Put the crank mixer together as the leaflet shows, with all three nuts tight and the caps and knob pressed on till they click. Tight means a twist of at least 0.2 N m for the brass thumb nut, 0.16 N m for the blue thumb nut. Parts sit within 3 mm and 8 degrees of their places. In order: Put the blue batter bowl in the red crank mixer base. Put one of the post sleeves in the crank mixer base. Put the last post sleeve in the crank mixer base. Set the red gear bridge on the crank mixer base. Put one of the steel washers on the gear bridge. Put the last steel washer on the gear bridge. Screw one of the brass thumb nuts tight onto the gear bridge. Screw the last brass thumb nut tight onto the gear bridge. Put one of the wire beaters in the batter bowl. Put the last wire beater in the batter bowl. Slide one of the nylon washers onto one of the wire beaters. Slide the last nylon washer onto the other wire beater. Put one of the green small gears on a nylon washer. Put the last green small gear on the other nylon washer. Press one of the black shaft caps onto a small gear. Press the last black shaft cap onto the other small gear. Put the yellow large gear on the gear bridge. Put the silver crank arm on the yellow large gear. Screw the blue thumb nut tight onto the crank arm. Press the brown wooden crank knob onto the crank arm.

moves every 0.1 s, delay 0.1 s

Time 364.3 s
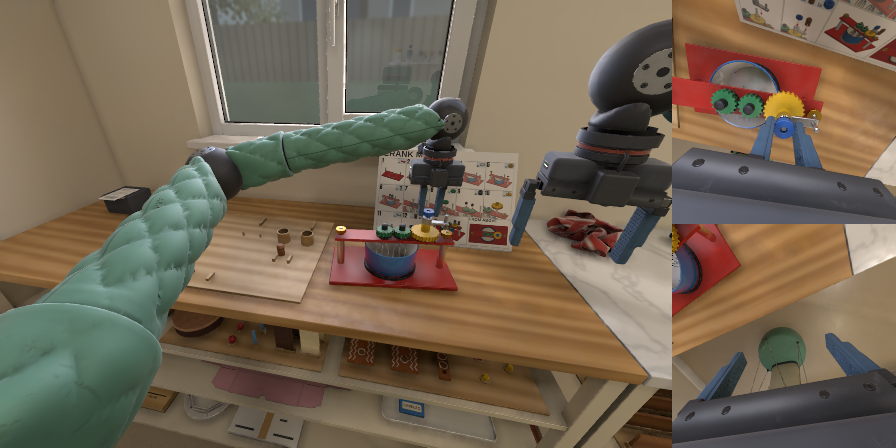C529 R579554329500600500592500462110e676520252 L556574398500600500593500464025e433544388

L499498499500556500500e506507501
L499498499500557500500
L499498499500544500500
L499498499500523500500
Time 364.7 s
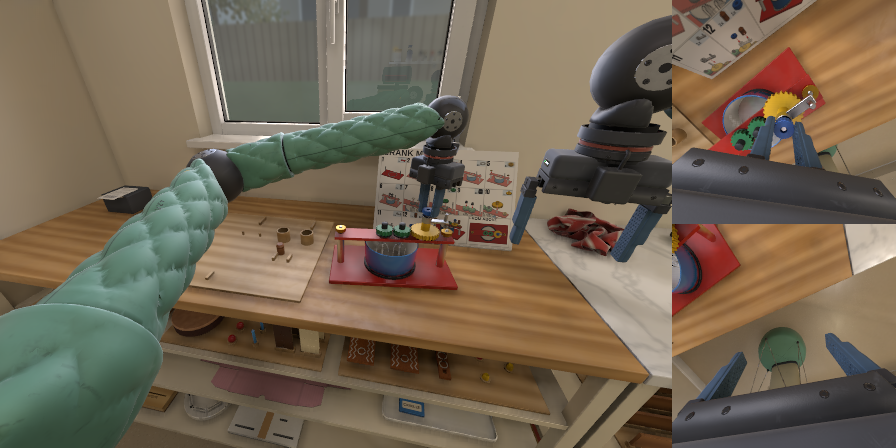C529 R579553329500600500592500462110e676520252 L556573398500600500539500408025e433546388

hold
hold
hold
L499498499500500500514
L499498499500500500509
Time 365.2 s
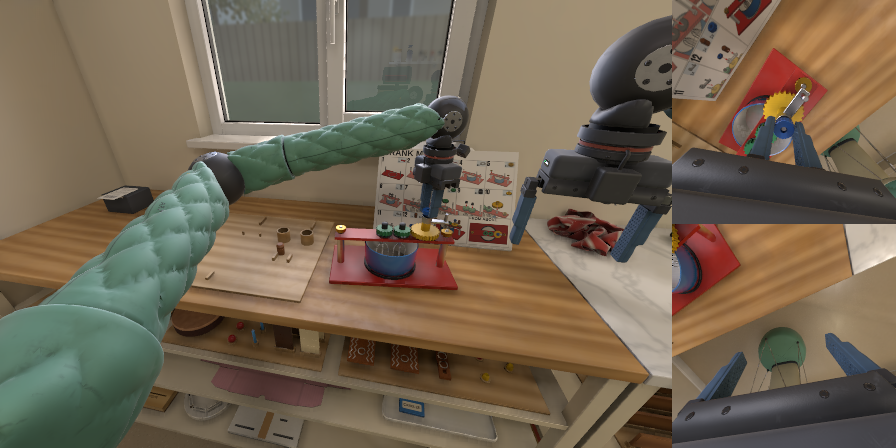C529 R579553329500600500592500462110e676520252 L556573398500600500529500404025e433546388

hold
hold
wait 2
L498500500
L498502500
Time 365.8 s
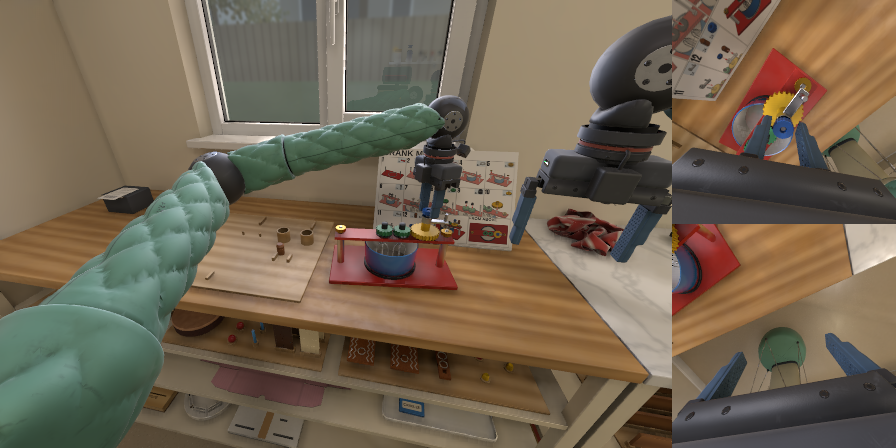C529 R579553329500600500592500462110e675520252 L556573398500600500529500404034e433546388

L498502499500487500500e501500500
L498500499500465500500
L499498499501449500500
L499499499500443500500e502498500
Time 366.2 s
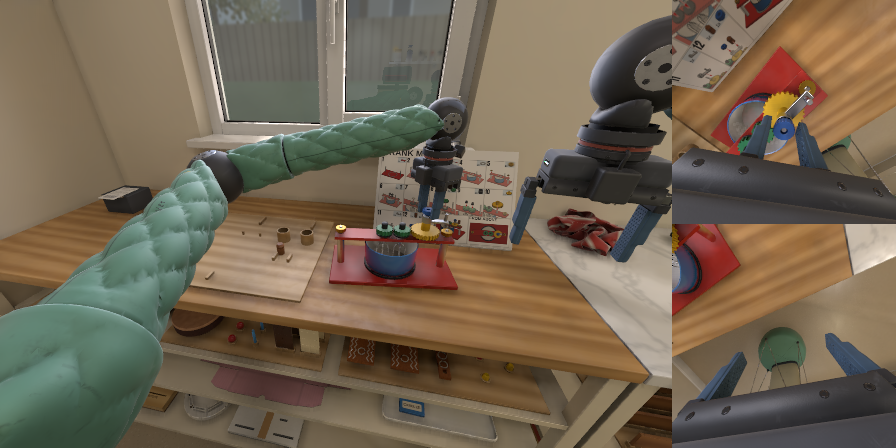C529 R579553329500600500592500462110e675520252 L556574398500600500557500418034e433545388

L499499499500442500500
L498498500500441500500
L499498499500442500500e503498500
L499498500500442500500
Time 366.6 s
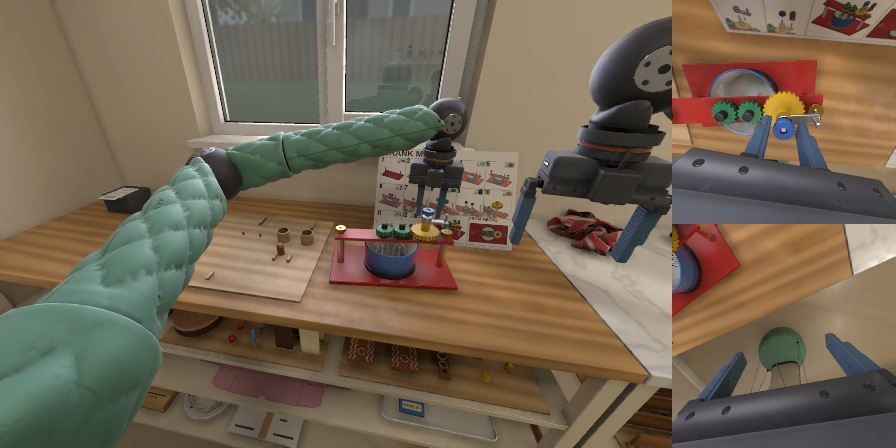C529 R579553329500600500592500462110e676520252 L556574398500600500599500487034e433543388

L499498499501442500500e504497500
L498499499501441500500e503497500
L498498499500441500500
L498499499500442499500e503497500
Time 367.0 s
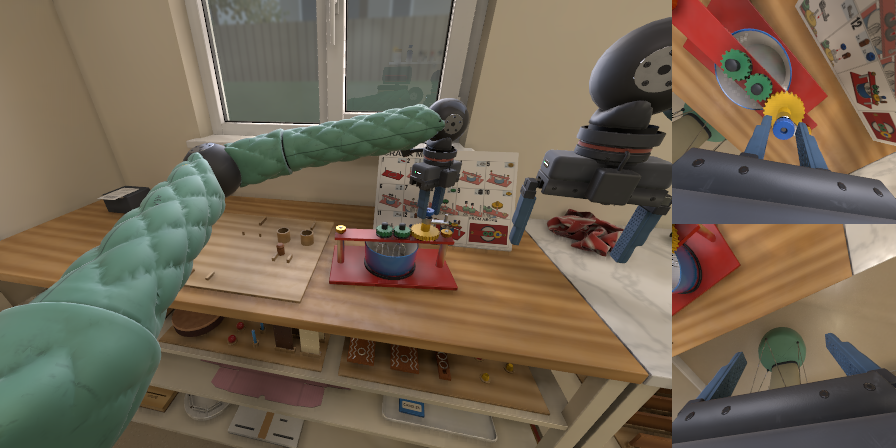C529 R579553329500600500592500462110e676520252 L556574398499600501577500564034e432541388

L499499499500442500500
L499498500500442500500e503494499
L499498499500442500500
L499498499500442500500e502494499
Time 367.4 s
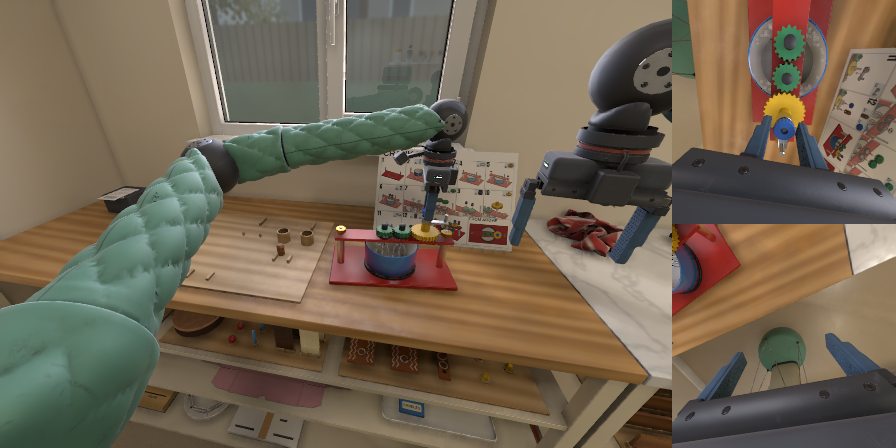C529 R579553329500600500592500462110e676520252 L556574398500600500505500600034e432537387

L499498499500442499500
L499498500501442499500
L498500500500441500500e502494499
L499499499500443500500
